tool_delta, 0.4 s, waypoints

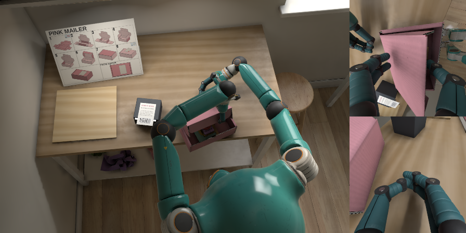R 97 1455 832, -74 57 -35, -42 0 91, 0, tips 0 2 141, 12 -2 143, -12 -1 143. L 153 1348 676, -7 99 10, 25 12 -96, 76, tips 0 48 145, 12 -45 147, -12 -45 146. Base. Camera 2286, -2 90 44, 100 3 0

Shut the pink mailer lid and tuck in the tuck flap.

R500500500t500521485i500482489m500482489 L502510517525497500502t500500500i500499500m500498500 B500500500
